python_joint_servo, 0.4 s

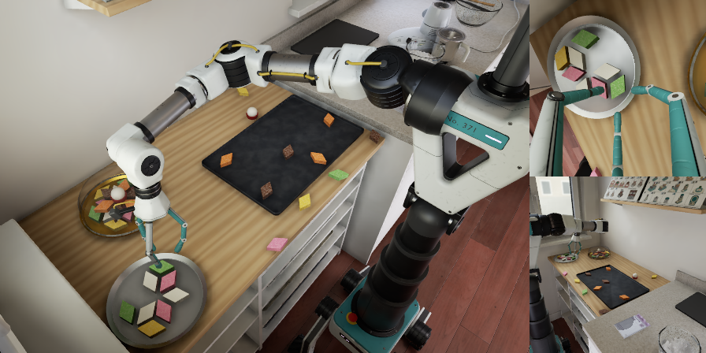R joints 53 74 -62 82 -90 71 -38, 530 -455 61, 15 16 -98, -73 -65 -22, 60, tips 0 -36 200, 31 18 199, -31 18 200. Torso joints 442. Base. Camera 699 83 915, -48 -47 -74, -70 71 0
arm.servo_j([0.924, 1.294, -1.080, 1.428, -1.573, 1.236, -0.659])
arm.gripper.move(0.060)
arm.move_thumb(0.000, -0.036, 0.200)
arm.move_index(0.031, 0.018, 0.199)
arm.move_middle(-0.031, 0.018, 0.200)
torso.move(0.442)
base.move(0.000, 0.000, 0.000)

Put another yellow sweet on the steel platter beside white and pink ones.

arm.servo_j([0.849, 1.518, -1.086, 1.658, -1.511, 1.164, -0.272])
arm.move_thumb(0.000, -0.037, 0.200)
arm.move_index(0.031, 0.019, 0.199)
arm.move_middle(-0.032, 0.018, 0.200)
